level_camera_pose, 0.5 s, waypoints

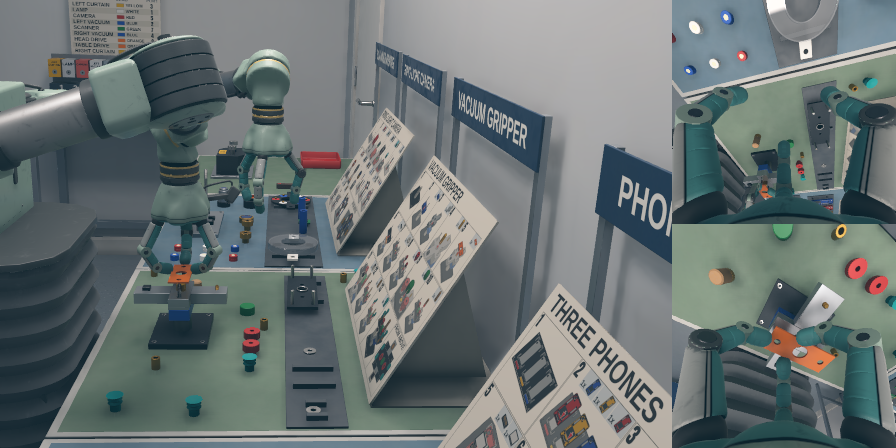R -230 423 1129, 1 100 3, 7 3 -100, 32, tips 0 -23 132, 21 11 132, -22 12 132. L -120 372 1407, 0 100 0, 93 0 36, 91, tips 0 54 147, 46 -27 147, -46 -27 147. Base. Camera 523, 1 28 96, 100 -4 0
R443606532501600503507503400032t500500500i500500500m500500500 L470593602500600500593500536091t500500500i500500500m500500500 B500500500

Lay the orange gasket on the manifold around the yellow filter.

R443609532501600506507505400018t500502499i496499498m505498498
